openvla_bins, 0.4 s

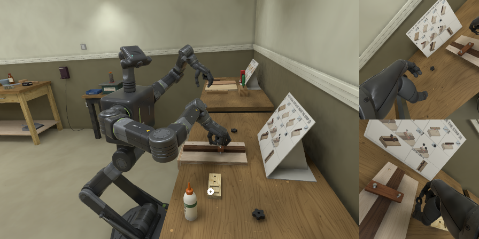R 188 128 1050, 7 93 37, 94 6 -32, 9, tips 18 31 106, 18 65 107, 6 45 64, -10 42 57, -22 41 52. L 145 -210 1338, 7 93 37, -94 -6 35, 49, tips 15 -15 125, 23 -79 125, 6 -79 125, -10 -40 66, -21 -39 60. Base. Camera 1466, -7 -93 -37

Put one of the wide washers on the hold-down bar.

144 98 188 129 141 133 0 127 129 127 128 128 129 128 128 128 128 128 128 128 128 128 128 128 128 128 128 128 130 128 128 128 128 128 128 128 128 128 128 128 128 128 128 128 128 128 128
